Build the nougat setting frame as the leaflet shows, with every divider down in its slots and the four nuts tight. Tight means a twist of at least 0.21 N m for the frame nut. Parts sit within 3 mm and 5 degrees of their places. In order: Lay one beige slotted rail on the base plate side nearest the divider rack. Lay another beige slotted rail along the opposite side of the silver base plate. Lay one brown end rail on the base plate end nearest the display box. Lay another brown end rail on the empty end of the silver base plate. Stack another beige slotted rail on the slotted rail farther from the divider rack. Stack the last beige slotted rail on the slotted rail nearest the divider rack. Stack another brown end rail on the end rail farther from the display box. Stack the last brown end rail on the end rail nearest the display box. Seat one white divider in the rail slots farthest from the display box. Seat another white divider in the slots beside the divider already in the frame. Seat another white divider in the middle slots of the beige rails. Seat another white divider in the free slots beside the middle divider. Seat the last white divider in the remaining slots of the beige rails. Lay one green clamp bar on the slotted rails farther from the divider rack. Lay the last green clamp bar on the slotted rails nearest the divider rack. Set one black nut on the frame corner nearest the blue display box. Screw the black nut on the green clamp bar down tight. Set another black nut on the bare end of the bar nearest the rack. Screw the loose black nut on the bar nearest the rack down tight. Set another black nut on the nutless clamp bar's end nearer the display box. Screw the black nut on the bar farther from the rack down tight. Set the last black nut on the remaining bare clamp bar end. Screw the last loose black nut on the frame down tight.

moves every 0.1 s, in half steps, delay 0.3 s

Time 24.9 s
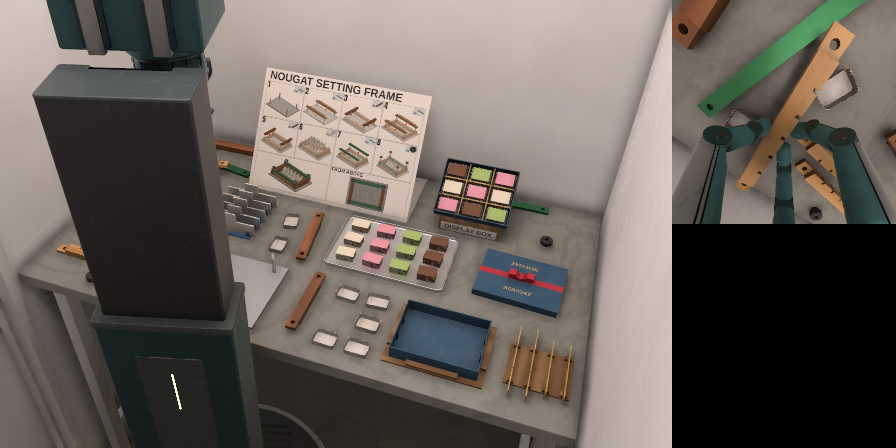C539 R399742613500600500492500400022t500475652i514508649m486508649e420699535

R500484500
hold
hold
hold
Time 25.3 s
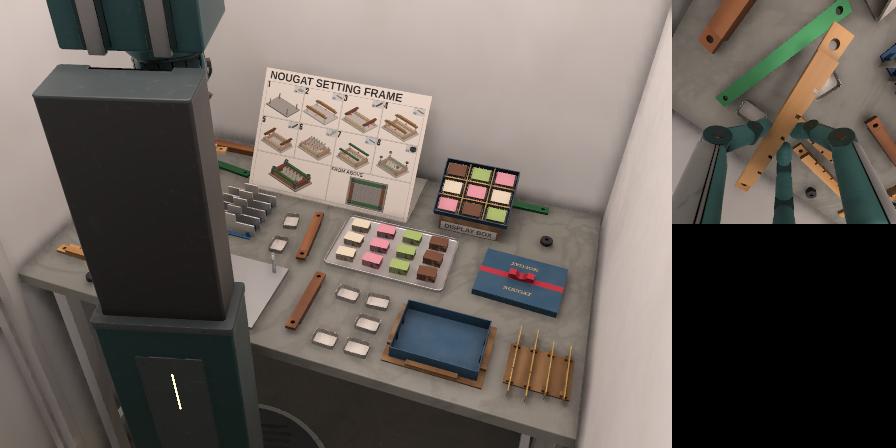C539 R400733613500600500493500400022t500475653i514508649m486508649e419698537

B497500501
B490500503
B478500506
B467500509
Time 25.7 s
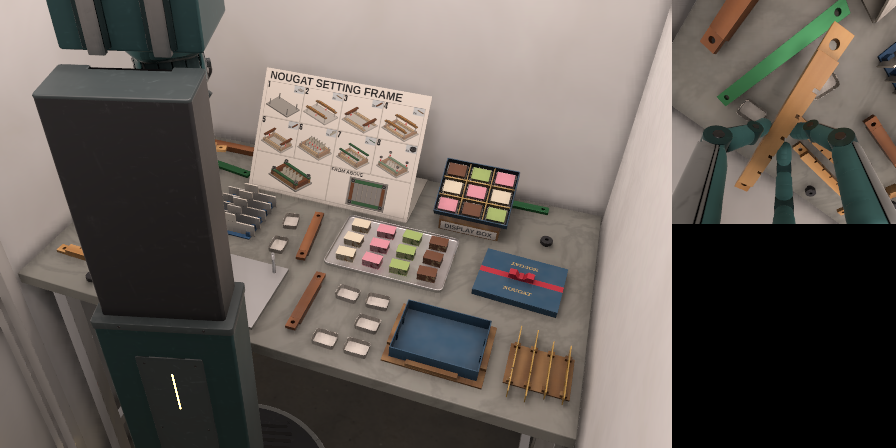C539 R400733613500600500493500400022t500475653i514508649m486508649e419698536

B457500512
B448499514
B441499516
B436499516
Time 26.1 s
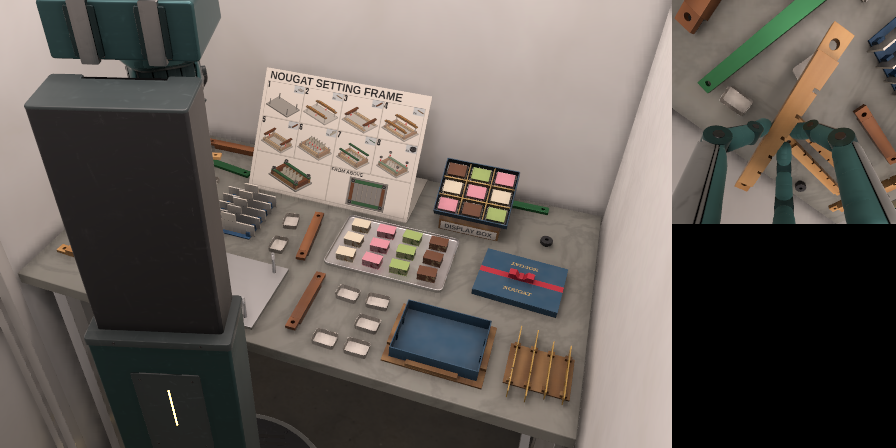C539 R396733599500600500495500400022t500475653i514508649m486508649e417697523

B434499517
B433499517
B435499517
B439499516
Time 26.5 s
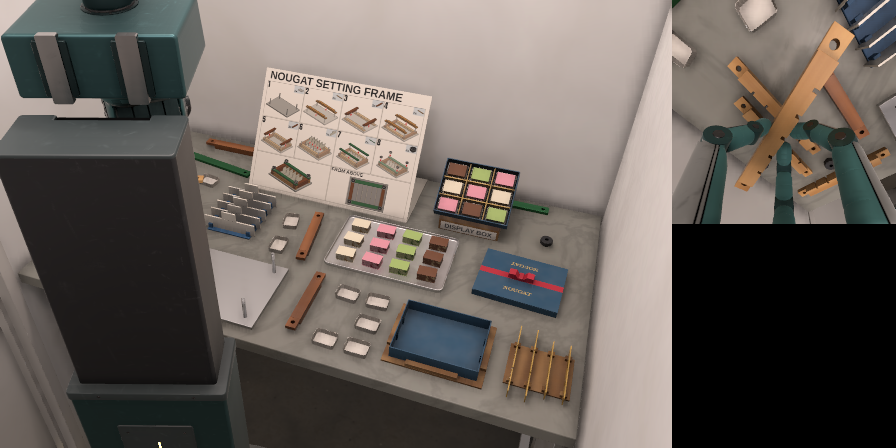C539 R388733570500600500500500400022t500475653i514508649m486508649e413698495

B445499515
B452499512
B461500509
B472500506
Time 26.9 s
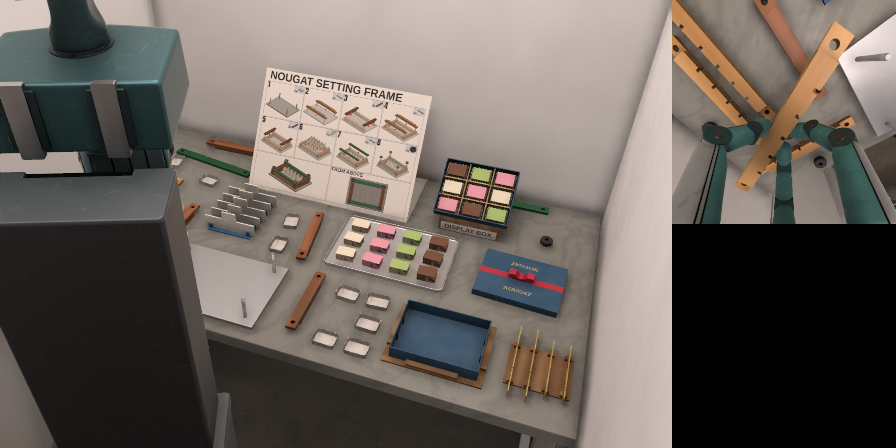C539 R382732540500600500505500400022t500475653i514508649m486508649e411698468

B483500505
hold
hold
hold
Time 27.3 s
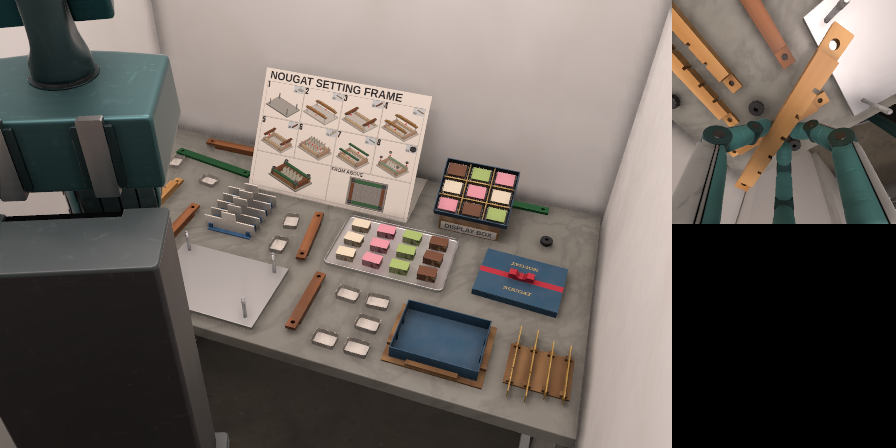C539 R380732526500600501507501400022t500475653i514508649m486508649e410698454

hold
hold
hold
hold
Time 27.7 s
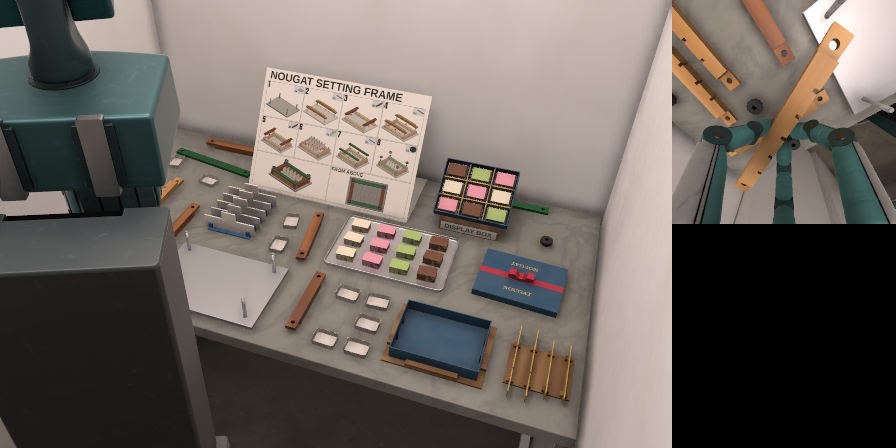C539 R380733527500600500507500400022t500475653i514508649m486508649e410698454

hold
R514500501
R533500499500502500500
R561500495500510500500
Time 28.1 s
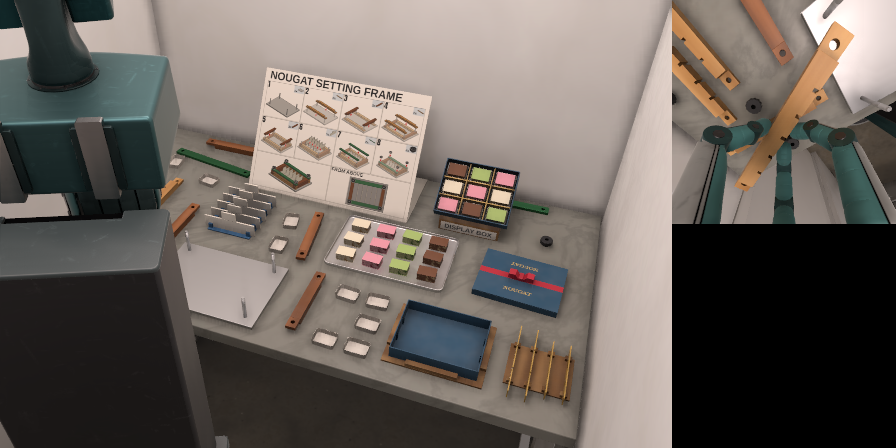C539 R380732527500600500507500400022t500475653i514508649m486508649e410698454

R582500492502516498500
R596500493502520498500
R604500495502524498500
R605500497502526498500
